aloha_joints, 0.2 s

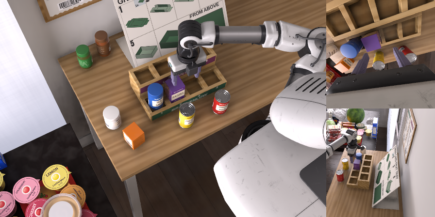R joints 71 107 -77 125 -69 90 67, 612 -31 974, 1 0 -100, -19 -98 0, 70. Torso joints 586. Base. Camera 71 437 2067, 39 -27 -88, -57 -82 0
[1.242, 1.868, -1.336, 2.184, -1.199, 1.579, 1.173, 0.63, 0.586, 0.000, 0.000, 0.000]

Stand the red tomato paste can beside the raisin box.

[1.359, 1.860, -1.306, 2.254, -1.178, 1.581, 1.208, 0.67, 0.586, 0.000, 0.000, 0.000]
